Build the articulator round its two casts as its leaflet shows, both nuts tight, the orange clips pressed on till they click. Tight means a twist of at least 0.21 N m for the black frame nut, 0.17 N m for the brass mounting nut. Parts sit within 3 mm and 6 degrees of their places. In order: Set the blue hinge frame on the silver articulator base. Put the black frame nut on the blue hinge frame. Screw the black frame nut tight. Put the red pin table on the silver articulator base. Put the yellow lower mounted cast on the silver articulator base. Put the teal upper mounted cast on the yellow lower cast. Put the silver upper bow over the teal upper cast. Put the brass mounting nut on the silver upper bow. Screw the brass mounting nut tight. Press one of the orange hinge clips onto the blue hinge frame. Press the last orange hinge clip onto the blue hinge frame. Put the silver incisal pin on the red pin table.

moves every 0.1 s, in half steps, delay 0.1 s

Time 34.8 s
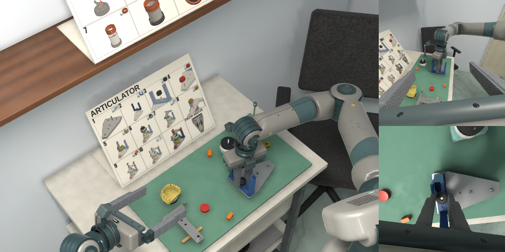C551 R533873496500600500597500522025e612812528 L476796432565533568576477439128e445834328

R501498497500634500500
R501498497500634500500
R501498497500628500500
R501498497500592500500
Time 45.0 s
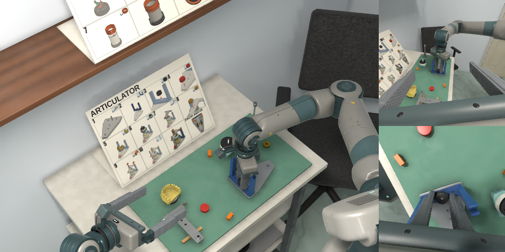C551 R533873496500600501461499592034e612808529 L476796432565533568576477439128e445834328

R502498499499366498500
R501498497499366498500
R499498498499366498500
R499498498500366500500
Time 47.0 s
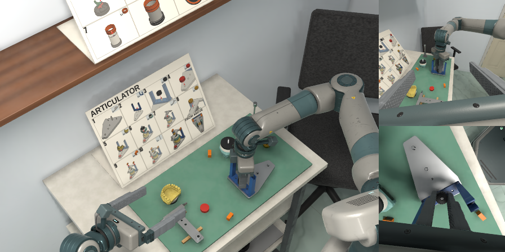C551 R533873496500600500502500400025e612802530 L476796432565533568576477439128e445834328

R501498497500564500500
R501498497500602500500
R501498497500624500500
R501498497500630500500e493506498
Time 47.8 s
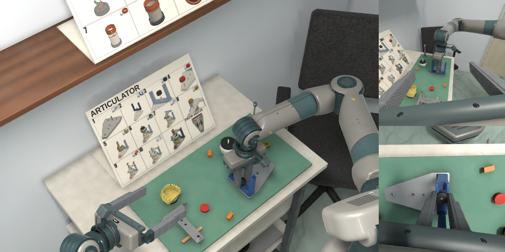C551 R533873496500600500406500466025e612804529 L476796432565533568576477439128e445834328

R502498499500630500500
R502498499502632499500e496506499
R502498499502632499500
R501498497500632500500
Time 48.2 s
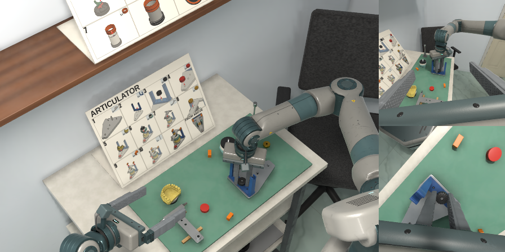C551 R533873496500600500409500541025e612806529 L476796432565533568576477439128e445834328

R501498497500632500500
R501498497500632500500
R501498497500632500500
R501498497500632500500e493506498
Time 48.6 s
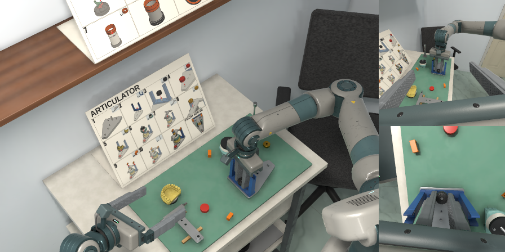C551 R533873496500600500463500593025e612808529 L476796432565533568576477439128e445834328

R501498497500632500500
R501498497500632500500
R501498497500632500500
R501498497500630500500
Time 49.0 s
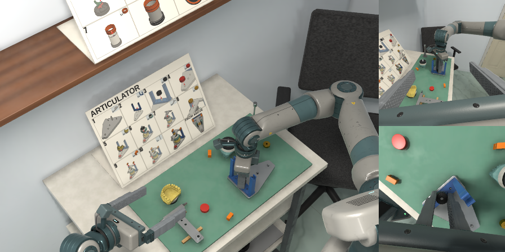C551 R533873496500600500539500592025e612809528 L476796432565533568576477439128e445834328

R501498497502630499500
R501498497500632500500e495508497
R501498497500632500500
R501498497500632500500
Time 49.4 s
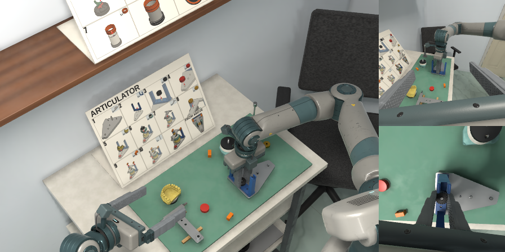C551 R533873496500600500592500539025e612811528 L476796432565533568576477439128e445834328

R501498497500632500500
R501498497500608500500
R501498497500568500500
hold
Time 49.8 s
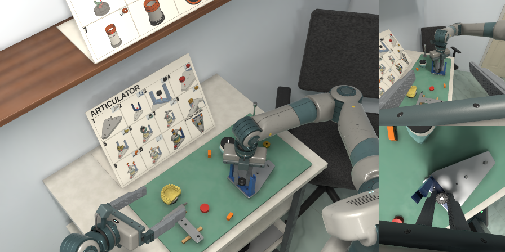C551 R533873496500600500597500477025e612813527 L476796432565533568576477439128e445834328

hold
hold
hold
R501500497500518500500
R501502497500534500500
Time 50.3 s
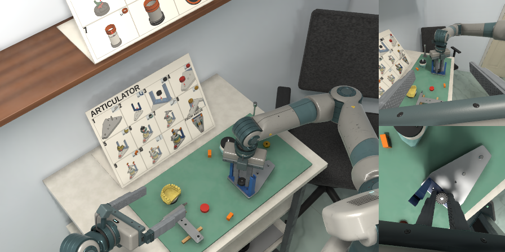C551 R533873496500600500596500473025e612813527 L476796432565533568576477439128e445834328

R501502497500546500500
R501504497500548500500
R501506497500546500500e496504499
R501506497500544500500
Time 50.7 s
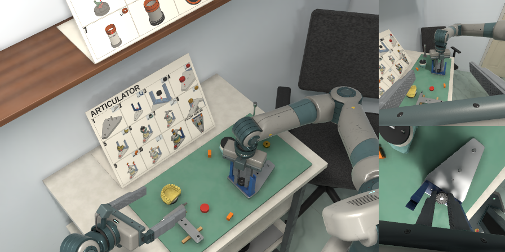C551 R533873496500600500587500451026e612814527 L476796432565533568576477439128e445834328

R501508497500538500500
R501508497500530500500
R502506499500522500500
R502506499500516500500
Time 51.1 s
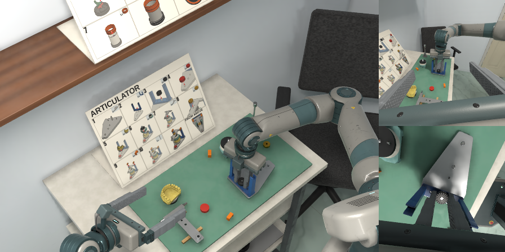C551 R533873496500600501576501435027e612814527 L476796432565533568576477439128e445834328

hold
hold
hold
R502500499
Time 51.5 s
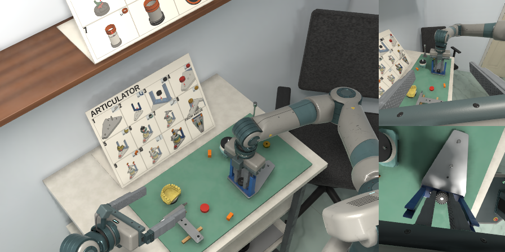C551 R533873496500600500573500431027e612814527 L476796432565533568576477439128e445834328

R502496499500502500515
R502496499500502500508
hold
hold
R501494497
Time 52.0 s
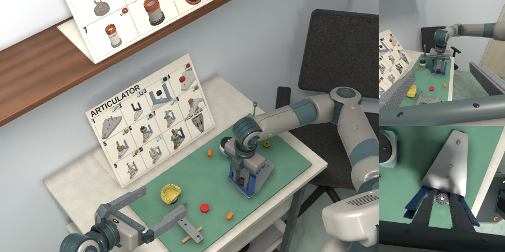C551 R533873496500600500572500431035e612814527 L476796432565533568576477439128e445834328

R501480497
R501458497
R501430497
R501406497
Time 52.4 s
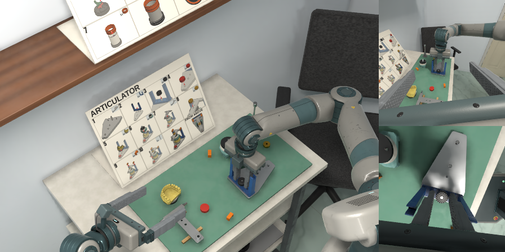C551 R534869496500600500572500431035e612812528 L476796432565533568576477439128e445834328

R499386498e480444510
R499384496501496497505e474422512
R491404490505484494500e464418511
R484438482508472491500e445428504
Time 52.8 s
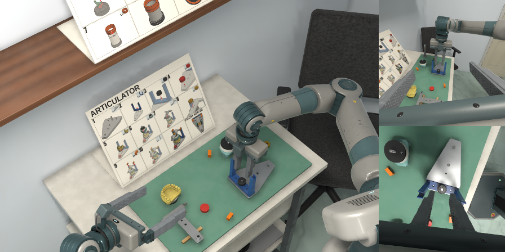C551 R533851496500600501573501431040e608800530 L476796432565533568576477439128e445834328

R478474477512462490500e439444500
R476498476514458490500e436456497
R476512476514456491500e435460493
R475518474514456491505e436470490
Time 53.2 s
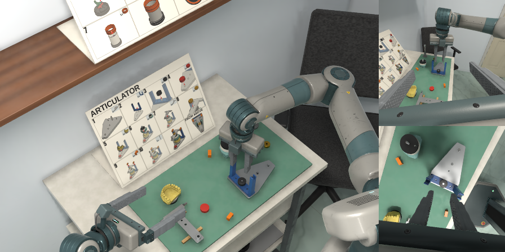C551 R529847493505600508586500449040e598792529 L476796432565533568576477439128e445834328

R474520477515456493500e438474490
R472520477517456495500e438480488
R472522477518456497500e439486485
R471520475516456497500
